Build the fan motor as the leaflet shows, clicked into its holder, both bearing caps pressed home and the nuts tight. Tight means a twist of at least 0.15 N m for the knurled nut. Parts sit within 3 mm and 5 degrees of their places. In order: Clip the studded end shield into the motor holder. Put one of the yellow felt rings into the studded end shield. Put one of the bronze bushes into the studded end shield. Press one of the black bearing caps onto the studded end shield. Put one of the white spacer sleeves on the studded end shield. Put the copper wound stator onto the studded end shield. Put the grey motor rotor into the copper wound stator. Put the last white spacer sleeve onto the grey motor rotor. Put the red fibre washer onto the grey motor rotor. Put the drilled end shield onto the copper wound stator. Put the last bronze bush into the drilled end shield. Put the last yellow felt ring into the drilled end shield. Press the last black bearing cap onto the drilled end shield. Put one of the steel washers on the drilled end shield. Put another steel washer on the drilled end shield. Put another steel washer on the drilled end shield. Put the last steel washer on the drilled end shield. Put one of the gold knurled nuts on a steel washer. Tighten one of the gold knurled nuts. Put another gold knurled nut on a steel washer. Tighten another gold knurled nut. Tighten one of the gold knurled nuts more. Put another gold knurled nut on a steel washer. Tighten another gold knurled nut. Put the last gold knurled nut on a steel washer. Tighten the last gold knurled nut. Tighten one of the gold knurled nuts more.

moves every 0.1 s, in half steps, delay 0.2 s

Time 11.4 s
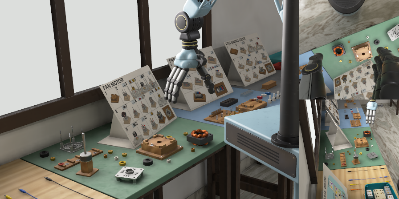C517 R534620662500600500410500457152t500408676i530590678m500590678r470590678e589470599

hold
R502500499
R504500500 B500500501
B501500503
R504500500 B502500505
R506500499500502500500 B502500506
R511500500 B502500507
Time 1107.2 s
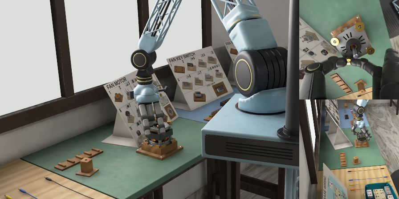C517 R490653667500600500529500404007t500483655i530612667m500513658r470613666e546487638

R500500500t500495501i500506495m500505501r500507495
Rt500494501i500505496m500505500r500504497
Rt500496501i500509493m500504500r500502498
R500500500500484500500t500498501m500503501r500501499
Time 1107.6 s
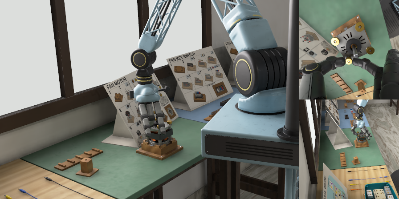C517 R490653667500600500529500404018t500477656i530616664m500519659r470623659e547487638

R498500501500460500500r500501499
R501500502500460500500r500504496
hold
R500500500500496500500
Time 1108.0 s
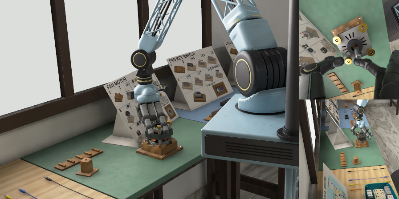C517 R490653667500600500546500411025t500474657i530623659m500522660r470622660e549488640

R497500499r500503497
Rr500503497
hold
hold
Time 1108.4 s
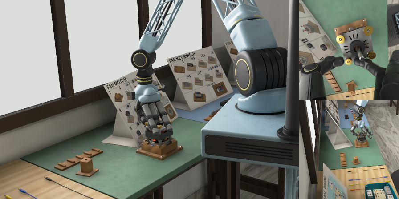C517 R490653667500600500550500413025t500474658i530623659m500523660r470621660e549488641

Rt500502500m500498500
R500502500t500505500m500495500
hold
Rt500504500m500495500
Rt500503500m500495500
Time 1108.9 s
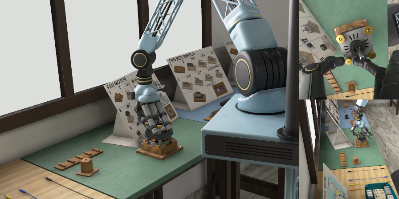C517 R490653667500600500549500413018t500478658i530623659m500519660r470621660e549488641

Rt500503500m500495500
Rt500504500m500494500
R503506501500504500500t500504500m500494499
R503506501500530500500t500505500m500493499
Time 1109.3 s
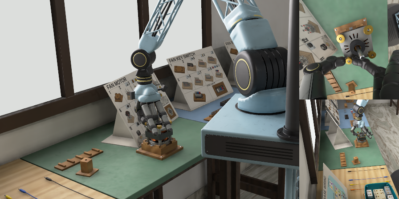C517 R490653667500600500549500413015t500479658i530623659m500517661r470621660e549488641

R500506500500556500500
R500504500500568500500t500505499m500493499
R500504500500564500500t500505499m500498499
R500504500500540500500
